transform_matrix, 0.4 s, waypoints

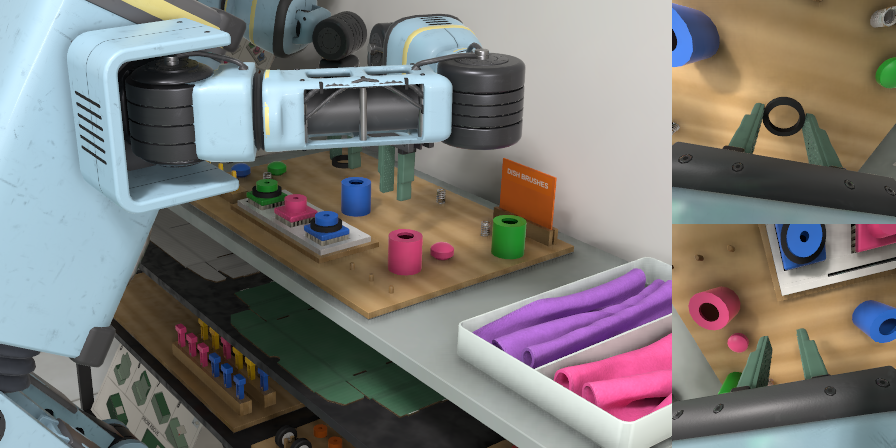R 473 -124 99, 0 1 -100, 0 100 1, 31. L 555 121 63, 5 -1 -100, 1 100 -1, 46. Base. Camera -384 -1217 612, 52 76 -38, 82 -57 0
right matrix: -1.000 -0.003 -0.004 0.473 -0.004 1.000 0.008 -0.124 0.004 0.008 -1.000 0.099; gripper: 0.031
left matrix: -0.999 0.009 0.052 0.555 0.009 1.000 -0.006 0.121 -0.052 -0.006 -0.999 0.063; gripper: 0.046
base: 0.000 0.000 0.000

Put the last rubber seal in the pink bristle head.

right matrix: -1.000 -0.004 0.000 0.601 -0.004 1.000 -0.001 -0.182 0.000 -0.001 -1.000 0.060
left matrix: -0.993 0.006 0.115 0.424 0.005 1.000 -0.005 0.034 -0.115 -0.004 -0.993 0.093; gripper: 0.041
